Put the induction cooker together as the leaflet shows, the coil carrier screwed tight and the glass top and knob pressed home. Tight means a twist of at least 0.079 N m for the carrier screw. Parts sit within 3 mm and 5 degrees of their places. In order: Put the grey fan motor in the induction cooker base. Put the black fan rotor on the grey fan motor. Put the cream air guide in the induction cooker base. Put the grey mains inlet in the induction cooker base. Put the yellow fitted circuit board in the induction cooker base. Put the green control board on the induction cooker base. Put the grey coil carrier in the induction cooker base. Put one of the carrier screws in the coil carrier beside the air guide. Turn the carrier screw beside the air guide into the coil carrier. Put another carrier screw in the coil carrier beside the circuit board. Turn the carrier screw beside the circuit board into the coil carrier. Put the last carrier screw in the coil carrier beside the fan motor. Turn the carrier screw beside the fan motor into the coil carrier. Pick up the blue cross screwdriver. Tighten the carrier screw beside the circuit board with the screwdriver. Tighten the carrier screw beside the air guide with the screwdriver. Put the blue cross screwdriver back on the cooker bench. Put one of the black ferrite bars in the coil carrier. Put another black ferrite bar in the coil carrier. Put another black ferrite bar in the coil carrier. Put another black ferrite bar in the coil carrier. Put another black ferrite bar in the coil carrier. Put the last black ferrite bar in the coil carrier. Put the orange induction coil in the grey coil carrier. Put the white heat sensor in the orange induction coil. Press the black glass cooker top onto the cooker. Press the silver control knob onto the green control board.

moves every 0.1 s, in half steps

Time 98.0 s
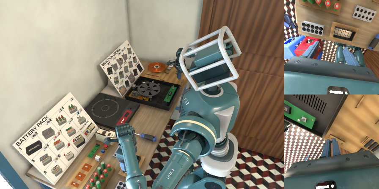C540 R556745591500600500461500592007e624673563 L474726396500600500539500592080e498683326

R419496489500426500500
R414502487500422500500
R412500488500420500500
R412500488500420500500
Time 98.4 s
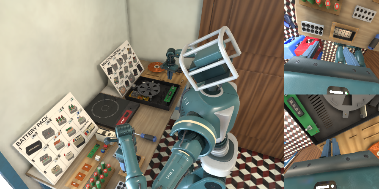C540 R538745588500600499416501555007e610681569 L474726396500600500539500592080e498683326

R416502487502422500500
R424510488502430500500
R435518490500442502500
R458524496500462502500
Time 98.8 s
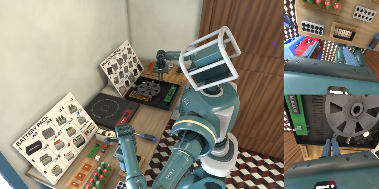C540 R521747586500600500400500505007e595688571 L474726396500600500539500592080e498683326

R482526499500482500500
R496518499500494500500
hold
hold
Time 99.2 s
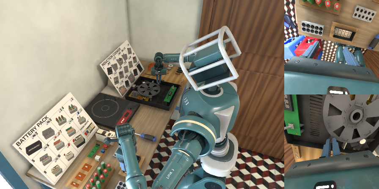C540 R519750585500600500400500496007e593690571 L474726396500600500539500592080e498683326

hold
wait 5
R500506500
R500512500
R500514500
